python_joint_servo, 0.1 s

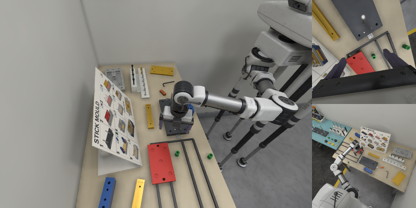R joints -69 100 84 87 80 97 90, 747 235 986, -1 0 -100, -95 32 0, 110. Torso joints 613. Base. Camera 924 589 1564, -15 -65 -74, -98 17 5
arm.servo_j([-1.205, 1.747, 1.459, 1.512, 1.395, 1.694, 1.568])
arm.gripper.move(0.110)
torso.move(0.613)
base.move(0.000, 0.000, 0.000)

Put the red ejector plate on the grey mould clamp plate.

arm.servo_j([-1.127, 1.723, 1.510, 1.255, 1.442, 1.670, 1.600])
